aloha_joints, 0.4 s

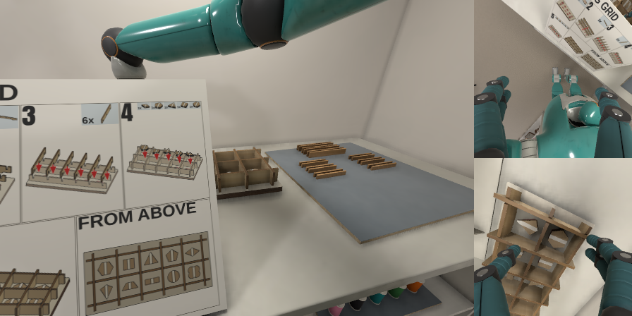R joints 89 40 -73 55 87 -83 39, 617 -193 86, 0 0 -100, 99 -11 0, 101, tips 0 -60 146, 12 58 147, -12 58 147. L joints 120 65 -53 107 -53 115 -8, 338 154 454, 0 0 -100, 0 -100 0, 126, tips 0 75 145, 12 -74 147, -12 -74 147. Torso joints 464. Base. Head -46 25. Camera 171 -66 265, 63 -65 -42, -72 -70 0
[2.091, 1.142, -0.922, 1.871, -0.932, 2.006, -0.148, 1.00, 0.000, 0.075, 0.145, 0.012, -0.074, 0.147, -0.012, -0.074, 0.147, 1.557, 0.695, -1.268, 0.952, 1.519, -1.457, 0.684, 0.80, 0.000, -0.060, 0.146, 0.012, 0.058, 0.147, -0.012, 0.058, 0.147, 0.464, 0.000, 0.000, 0.000, -0.798, 0.438]

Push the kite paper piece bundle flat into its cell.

[2.097, 1.143, -0.919, 1.870, -0.930, 2.009, -0.145, 1.00, 0.000, 0.075, 0.145, 0.012, -0.074, 0.147, -0.012, -0.074, 0.147, 1.583, 0.680, -1.302, 0.885, 1.552, -1.445, 0.925, 0.92, 0.000, -0.068, 0.146, 0.012, 0.068, 0.147, -0.012, 0.068, 0.147, 0.463, 0.000, 0.000, 0.000, -0.797, 0.437]
